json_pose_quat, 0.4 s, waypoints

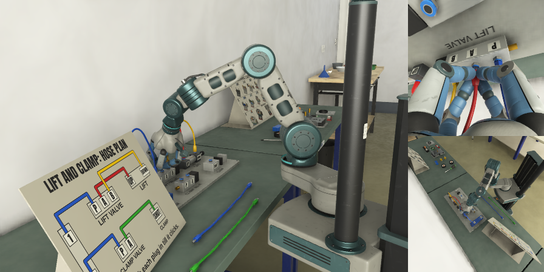R 630 199 75, 48 -4 -88, 66 68 33, 7, tips 0 -14 155, 13 0 156, 0 12 156, -14 0 156. Base. Camera -464 916 521, 74 -62 -26, -65 -76 -3
{"arm": {"position": [0.630, 0.199, 0.075], "rotation": [0.233, 0.393, 0.886, 0.080], "gripper": 0.007, "thumb": [0.000, -0.014, 0.155], "index": [0.013, 0.000, 0.156], "middle": [0.000, 0.012, 0.156], "ring": [-0.014, 0.000, 0.156]}, "base": [0.000, 0.000, 0.000]}

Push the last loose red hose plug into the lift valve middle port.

{"arm": {"position": [0.630, 0.199, 0.067], "rotation": [0.235, 0.391, 0.886, 0.082], "gripper": 0.000, "thumb": [0.000, 0.006, 0.143], "index": [-0.020, 0.000, 0.132], "middle": [0.000, -0.019, 0.133], "ring": [0.019, 0.000, 0.133]}, "base": [-0.001, 0.000, 0.000]}
